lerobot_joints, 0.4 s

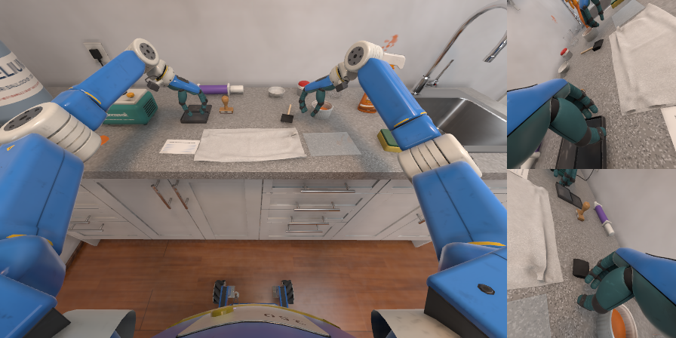R joints 65 43 -29 63 76 -78 -24, 726 -213 982, 0 1 -100, 71 71 1, 23, tips 15 28 124, 21 66 125, 4 66 126. L joints 78 47 -55 46 107 -74 -50, 735 224 974, 0 0 -100, -48 88 0, 30, tips 15 -25 124, 21 -69 125, 4 -70 125. Torso joints 537. Base. Head 0 49. Camera 133 0 1324, 66 0 -75, 0 -100 0
{"right_j1.pos": 64.9, "right_j2.pos": 43.4, "right_j3.pos": -28.5, "right_j4.pos": 62.9, "right_j5.pos": 76.2, "right_j6.pos": -78.2, "right_j7.pos": -24.2, "right_grip.pos": 24, "right_thumb_x.pos": 15.3, "right_thumb_y.pos": 27.6, "right_thumb_z.pos": 124.4, "right_index_x.pos": 20.8, "right_index_y.pos": 66.0, "right_index_z.pos": 124.9, "right_middle_x.pos": 3.9, "right_middle_y.pos": 66.0, "right_middle_z.pos": 125.5, "left_j1.pos": 77.6, "left_j2.pos": 46.8, "left_j3.pos": -54.9, "left_j4.pos": 45.7, "left_j5.pos": 106.6, "left_j6.pos": -73.8, "left_j7.pos": -50.4, "left_grip.pos": 31, "left_thumb_x.pos": 15.2, "left_thumb_y.pos": -24.8, "left_thumb_z.pos": 124.0, "left_index_x.pos": 21.1, "left_index_y.pos": -69.0, "left_index_z.pos": 125.5, "left_middle_x.pos": 4.0, "left_middle_y.pos": -69.6, "left_middle_z.pos": 125.1, "t1.pos": 536.8, "forward.pos": 0.0, "left.pos": 0.0, "turn_left.pos": 0.0, "pan.pos": 0.0, "tilt.pos": 48.7}

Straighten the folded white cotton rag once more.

{"right_j1.pos": 63.6, "right_j2.pos": 44.1, "right_j3.pos": -28.7, "right_j4.pos": 66.2, "right_j5.pos": 74.4, "right_j6.pos": -77.4, "right_j7.pos": -19.3, "right_grip.pos": 25, "right_thumb_x.pos": 15.6, "right_thumb_y.pos": 27.6, "right_thumb_z.pos": 124.4, "right_index_x.pos": 20.8, "right_index_y.pos": 66.1, "right_index_z.pos": 124.8, "right_middle_x.pos": 4.5, "right_middle_y.pos": 67.0, "right_middle_z.pos": 125.5, "left_j1.pos": 77.6, "left_j2.pos": 46.8, "left_j3.pos": -54.9, "left_j4.pos": 45.8, "left_j5.pos": 106.6, "left_j6.pos": -73.8, "left_j7.pos": -50.4, "left_grip.pos": 31, "left_thumb_x.pos": 15.4, "left_thumb_y.pos": -24.6, "left_thumb_z.pos": 124.0, "left_index_x.pos": 21.0, "left_index_y.pos": -69.1, "left_index_z.pos": 125.5, "left_middle_x.pos": 4.0, "left_middle_y.pos": -69.7, "left_middle_z.pos": 125.0, "t1.pos": 536.7, "forward.pos": 0.0, "left.pos": 0.0, "turn_left.pos": 0.0, "pan.pos": -0.1, "tilt.pos": 48.7}
